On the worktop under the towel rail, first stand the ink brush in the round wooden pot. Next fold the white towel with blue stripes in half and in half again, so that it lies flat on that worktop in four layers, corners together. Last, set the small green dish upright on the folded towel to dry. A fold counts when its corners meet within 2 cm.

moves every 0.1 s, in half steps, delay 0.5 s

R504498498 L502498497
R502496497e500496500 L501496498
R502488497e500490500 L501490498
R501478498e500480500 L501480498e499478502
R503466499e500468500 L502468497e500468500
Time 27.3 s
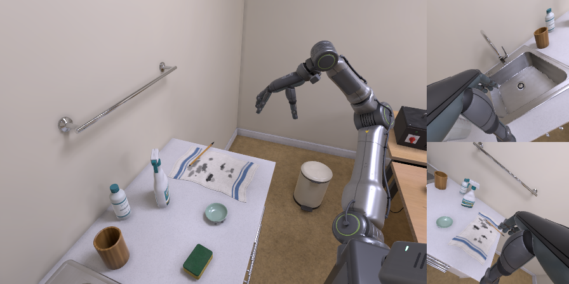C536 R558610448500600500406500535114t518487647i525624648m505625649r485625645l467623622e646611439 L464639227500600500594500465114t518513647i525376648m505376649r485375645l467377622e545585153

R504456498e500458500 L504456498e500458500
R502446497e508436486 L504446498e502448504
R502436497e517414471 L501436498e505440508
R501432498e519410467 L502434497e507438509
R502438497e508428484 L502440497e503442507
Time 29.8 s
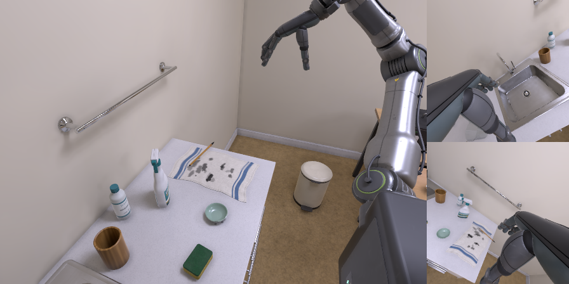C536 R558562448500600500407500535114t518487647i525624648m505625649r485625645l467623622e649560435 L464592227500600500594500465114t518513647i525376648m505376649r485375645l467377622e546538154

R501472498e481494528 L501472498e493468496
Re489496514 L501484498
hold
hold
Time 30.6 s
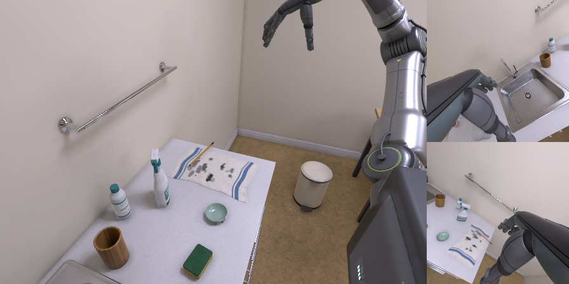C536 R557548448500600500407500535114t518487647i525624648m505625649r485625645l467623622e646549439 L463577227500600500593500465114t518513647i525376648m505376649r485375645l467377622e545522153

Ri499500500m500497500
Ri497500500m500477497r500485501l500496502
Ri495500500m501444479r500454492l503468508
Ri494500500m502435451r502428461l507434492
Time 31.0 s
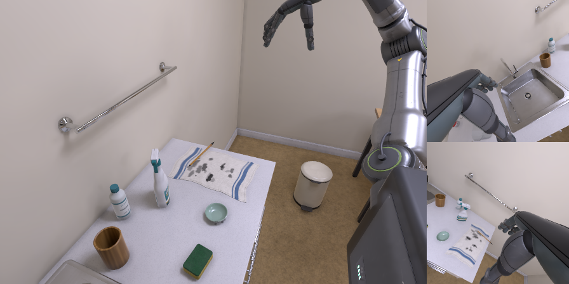C536 R558548448500600500406500535114t518487647i525624648m505625649r485625645l467623622e646549439 L464577227500600500594500465114t518513647i525376648m505376649r485375645l467377622e545522153

Rm502455446r503441441l509430458
Rm502483462r503471448l505458444
Rr501495475l502489461
Rl499503486
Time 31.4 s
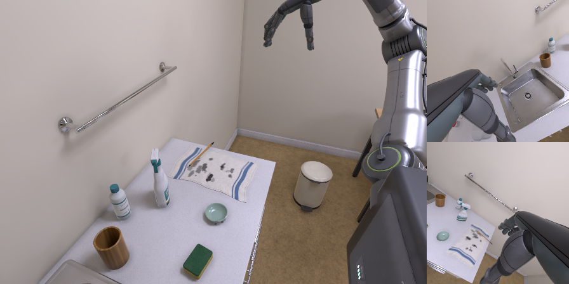C536 R558548448500600500407500535111t518487647i523624648m505609648r485616646l467620624e646548439 L463577227500600500594500465114t518513647i525376648m505376649r485375645l467377622e545522153

Rt500501500i500496501r500501495l500502494
R496506502t500504501i500491501m500500499r500501495
R489516510t500507501i500488501
R478530522t500509501i500488501e455550545
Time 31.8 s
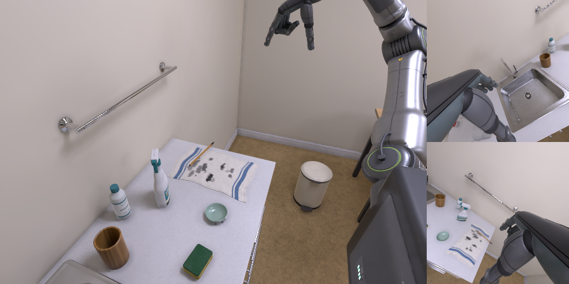C536 R558547448500600500407500536083t518487647i518624648m507552591r488547586l475544581e646548439 L464577227500600500594500465114t518513647i525376648m505376649r485375645l467377622e545522153

R468538530500502500500t500510500i500489500
R462544536t500511500i500489500e470530526
R455554541500504500500t500511500i500489494e490510508
R449568551502504501500t500510499i500490488e477530519
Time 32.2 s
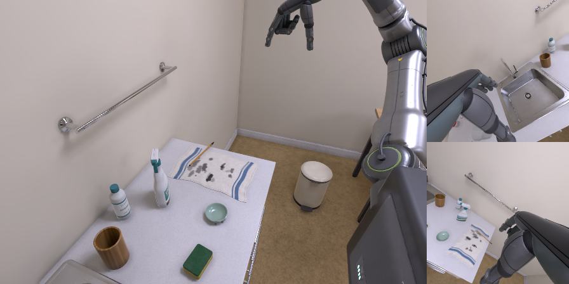C536 R557548448500600500407500535077t518490647i518617649m508552589r488548579l474547571e646549439 L464577227500600500594500465114t518513647i525376648m505376649r485375645l467377622e545522153

R438584561502504501500t500510495i501490484e444572543
R425596572502504501500t499511487i501491486e413608560
R415604580502504501500t500511482i501491492
R410606584502504501500t501508485i501491497
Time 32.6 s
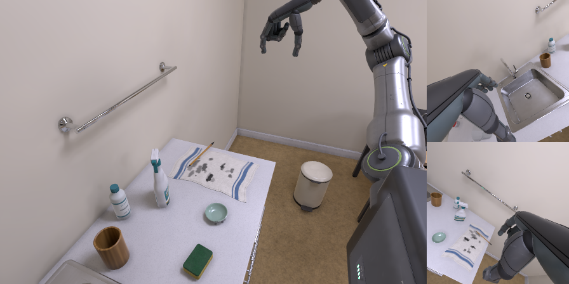C536 R551555454500600499407501536056t518503648i518602649m508552588r488548579l474547571e640556445 L463577227500600500594500465114t518513647i525376648m505376649r485375645l467377622e545522153

R413606583502504501500t502508492i501494500
R416604578502506501500t502509497i501495500
R417604576t501509499i500496500
R418606572503506499500t500507500i500497500
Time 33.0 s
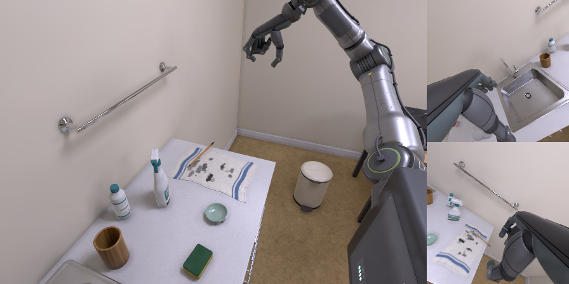C536 R540570465500600499408500538034t518517640i519587631m508552588r488548579l474547571e632566451 L464577226500600500594500465114t518513647i525376648m505376649r485375645l467377622e546522153

R419612570t500502500
R424620562504506500500t500501500
R432628552t500501500
R442636542503506502500t500500499i500497499
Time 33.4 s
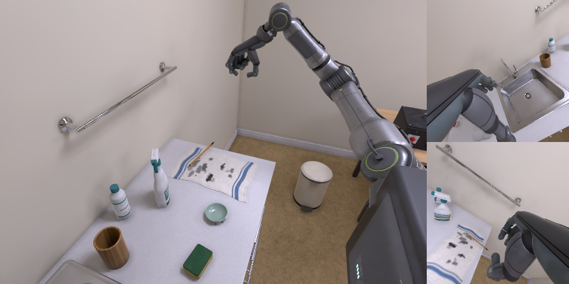C536 R524589480500600499409500541019t520528628i521580630m508552588r488548579l474547571e615586458 L463577227500600500594500465114t518513647i525376648m505376649r485375645l467377622e545522153

R447642534502506501500t500499500i500499500
R450646529t500501500i500501500
R450648529502504501500i500501500
R450648529503506502500
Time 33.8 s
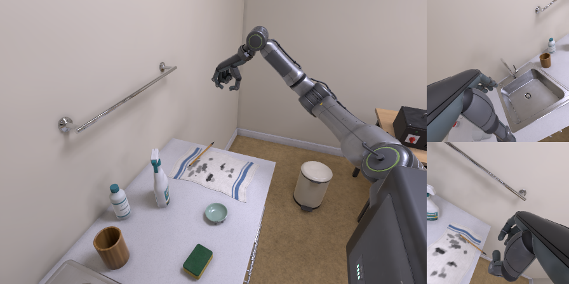C536 R510609492500600499410501544014t520533628i521578630m508552588r488548579l474547571e598602458 L463577227500600500594500465114t518513647i525376648m505376649r485375645l467377622e545523152

R450648529
R450648529504506500500
R451646527
R452642525502506501500
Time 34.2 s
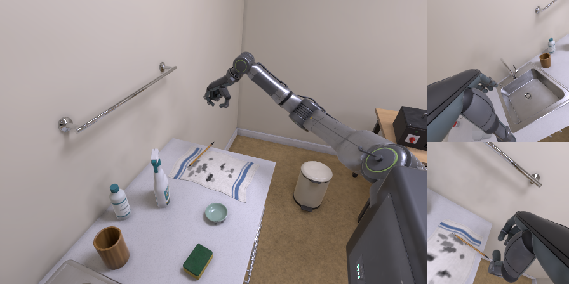C536 R500634498500600499411501546013t520533628i521577630m508552588r488548579l474547571e591617456 L464577227500600500594500465114t518513647i525376648m505376649r485375645l467377622e546523152

R459636522
R469626517
R479610511504502500500
R490588506
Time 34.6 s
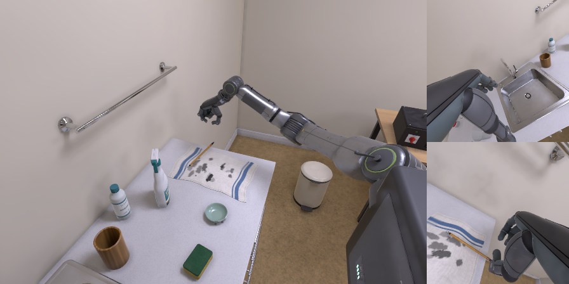C536 R491660504500600499413501549012t520534628i521577630m508552588r488548579l474547571e583631450 L463577227500600500594500465114t518513647i525376648m505376649r485375645l467377622e545523152

R496568502
R500548500
R501530498
R501514498
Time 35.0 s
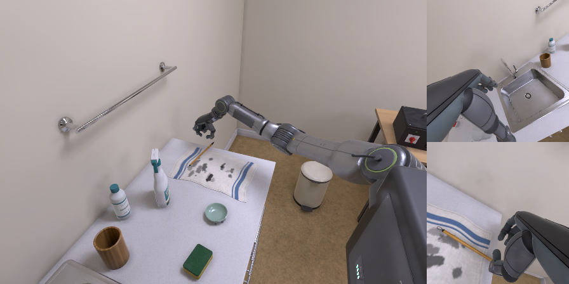C536 R484684508500600498414501550012t520534628i521577630m508552588r488548579l474547571e573639444 L463577227500600500594500465114t518513647i525376648m505376649r485375645l467377622e545523152

hold
hold
hold
hold
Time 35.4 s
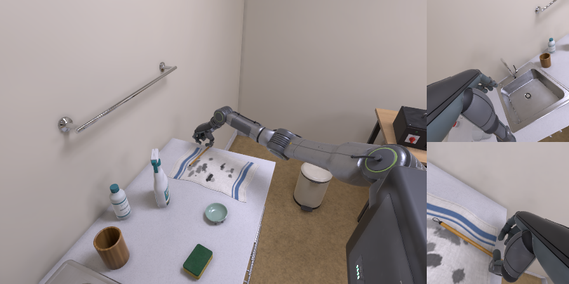C536 R483697508500600500414500551012t520534628i521577630m508552588r488548579l474547571e569643441 L464577227500600500594500465114t518513647i525376648m505376649r485375645l467377622e546523152

hold
R503494495
hold
R505494496
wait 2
R501496498
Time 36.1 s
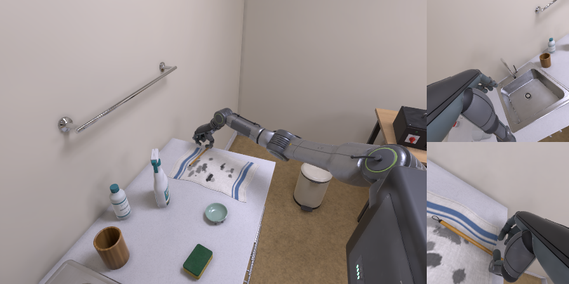C536 R482698508500600500414500551012t520534628i521577630m508552588r488548579l474547571e569644440 L463577227500600500594500465114t518513647i525376648m505376649r485375645l467377622e546523152

hold
R503498502
R509502505
R517508515
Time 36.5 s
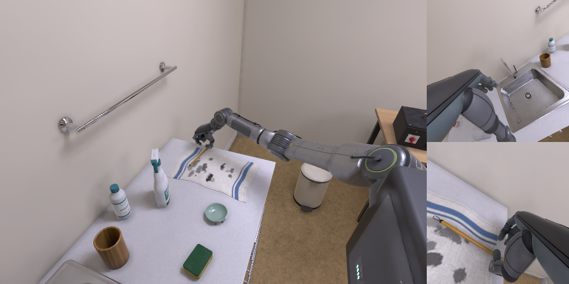C536 R483698508500600500414500551012t520534628i521577630m508552588r488548579l474547571e569644440 L463577227500600500594500465114t518513647i525376648m505376649r485375645l467377622e545523152

R525516524500502500500
R528522528
R526524527
R521526519
R514524511
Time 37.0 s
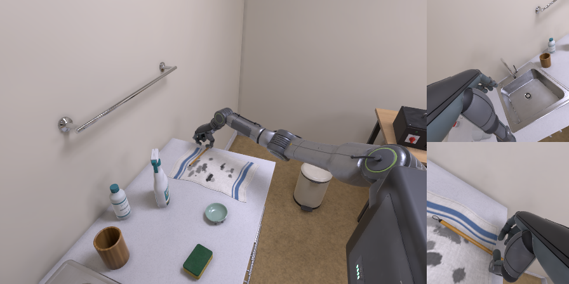C536 R483698509500600500414500551012t520534628i521577630m508552588r488548579l474547571e569644440 L463577227500600500594500465114t518513647i525376648m505376649r485375645l467377622e545523152

R507522504
R503514499
R501508498
hold
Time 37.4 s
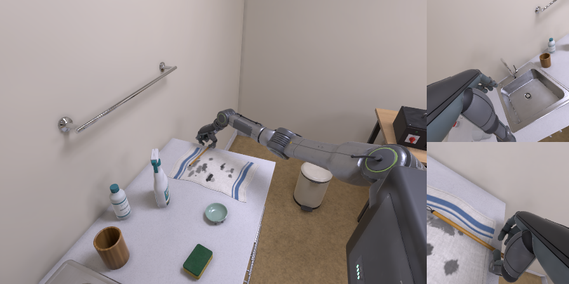C536 R487702513500600500414500551012t520534628i521577630m508552588r488548579l474547571e569642441 L464577227500600500594500465114t518513647i525376648m505376649r485375645l467377622e545523152

hold
Rt501500500
hold
hold
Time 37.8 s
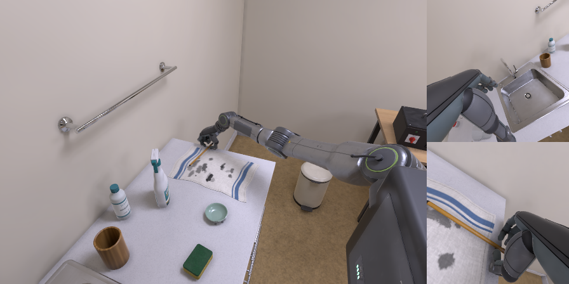C536 R488706515500600500414500552012t520534628i521577629m508552588r488548579l474547571e567641441 L463577227500600500594500465114t518513647i525376648m505376649r485375645l467377622e546523152

R503500495t500503500i500497501
R503496495t500505500i500496501
hold
Ri501496500
Ri501495500
Rt500501500
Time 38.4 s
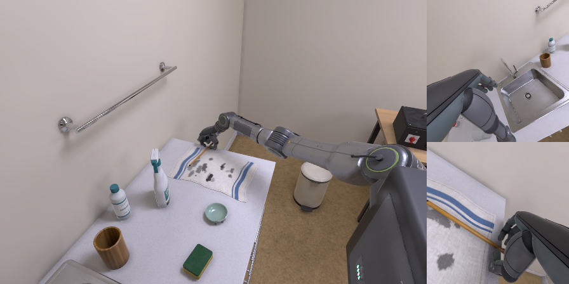C536 R488706515500600500414500552011t521535628i521576629m508552588r488548579l474547571e566641441 L463577227500600500594500465114t518513647i525376648m505376649r485375645l467377622e545523152

Rt500502500i500496500
Rt500503500i500496500
Rt500504500i500496500
Rt500504500i500496500
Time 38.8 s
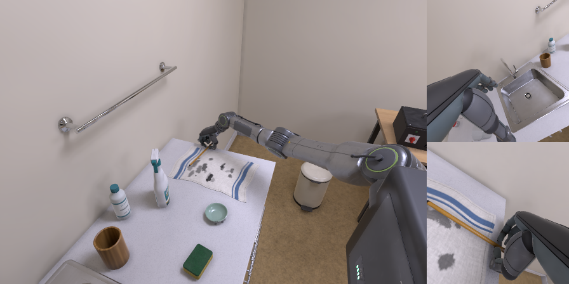C536 R488706515500600500414500552005t521539628i521573629m508552588r488548579l474547571e567641441 L463577227500600500594500465114t518513647i525376648m505376649r485375645l467377622e546523152

Rt500500499i500499500
Rt500502498i500498498m500500498r500500498l501500498
Ri501497498m500500496r500500496l501500497
Rt501504499
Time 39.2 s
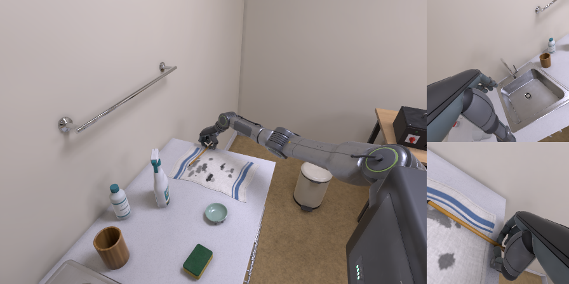C536 R488706515500600500414500552001t521541628i522567629m508552588r488548579l474547571e567641441 L463577227500600500594500465114t518513647i525376648m505376649r485375645l467377622e545523152

R501494498t501506498i501495498m500500496r500500496l501500497
R502490497i501494498m500500496r500500497l501501497
R504480498t501506498m500500496r500500497
R504472498i501494497m500500496r500501497l500500497
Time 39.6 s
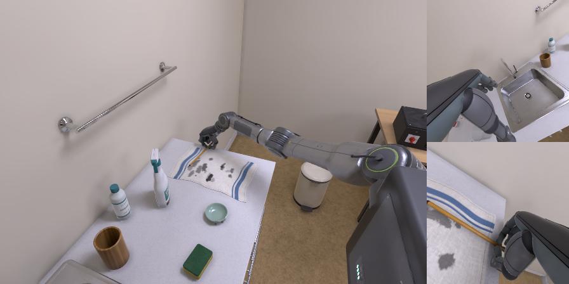C536 R488706515500600500414500552000t521542628i522566629m508552588r488548578l475547571e567641441 L463577227500600500594500465114t518513647i525376648m505376649r485375645l467377622e545523152

R505456496t501507498i501494497m500500496r500501497l500500497
R510440492r500501497
R513424489m500501497r500501497l500501498
R515412486
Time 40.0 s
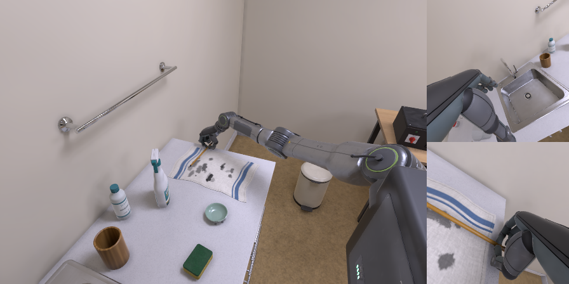C536 R488706515500600500414500552000t521544627i523565629m508552582r488548574l475547566e567641441 L463577227500600500594500465114t518513647i525376648m505376649r485375645l467377622e545523152

R515416486
R514432488t500506497i501493496m500501498r499501498l500501499
R510456492
hold
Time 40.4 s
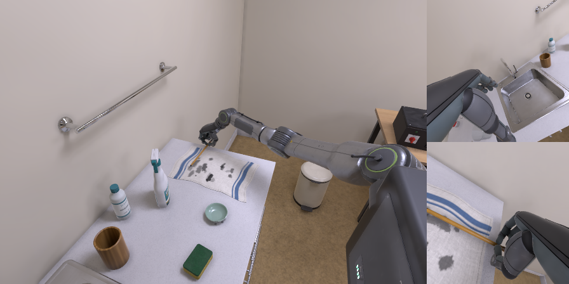C536 R489699515500600500414500552000t521544628i523565630m508552578r488548570l475548563e570641442 L463577227500600500594500465114t518513647i525376648m505376649r485375645l467377622e546523152

Rr500502499
hold
hold
R502494497
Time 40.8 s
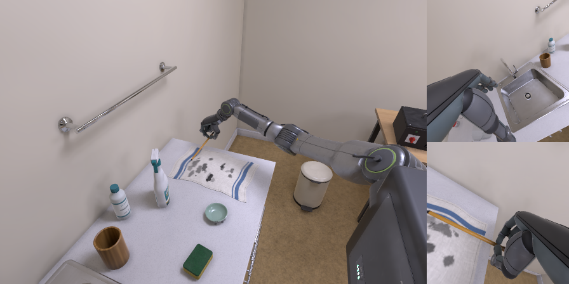C536 R491686513500600501414500552000t521545628i523565630m508553575r488549568l474549562e578640445 L464577227500600500594500465114t518513647i525376648m505376649r485375645l467377622e545523152

R503488488503496502500
R504478477507492504500
R508464458513484505500
R513448443516478508500
